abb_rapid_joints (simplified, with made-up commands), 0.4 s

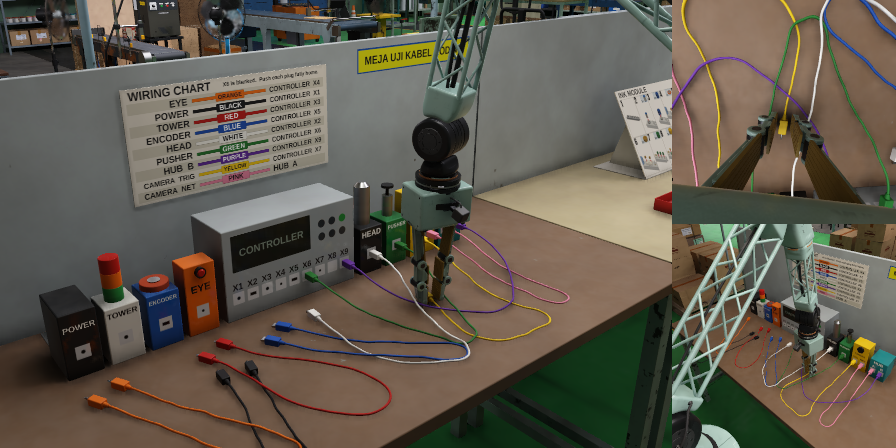R joints 82 47 121 -8 10 29, 116 -661 879, -2 -5 -100, 97 -23 0, 27. Torso joints 230. Base. Camera 1041 233 1540, -56 -74 -37, -79 61 -2
MoveAbsJ [82.0,47.1,120.7,-7.7,9.5,29.0], v10, fine, tool0;
g_MoveTo 27.2;
Set_torso [230.0];
Set_base [0.0,0.0,0.0];

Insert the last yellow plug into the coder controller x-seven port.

MoveAbsJ [81.9,47.1,120.7,-7.8,9.6,29.1], v10, fine, tool0;
g_MoveTo 0.2;
Set_base [-0.2,0.0,0.0];
